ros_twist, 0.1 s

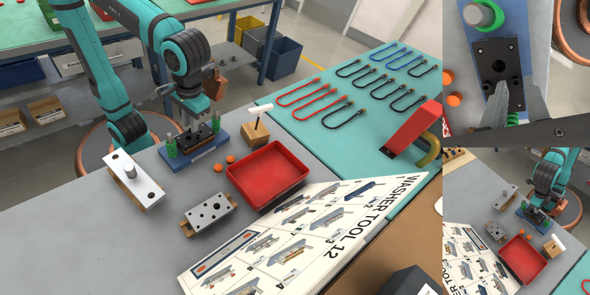R 451 136 84, 0 0 -100, -97 -24 0, 22. Camera 892 -63 575, -51 37 -77, 52 85 6

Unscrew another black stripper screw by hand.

twist: {linear: {x: 0.000, y: 0.000, z: -0.021}, angular: {x: 0.00, y: 0.00, z: 0.00}}
gripper: {position: 0.022}
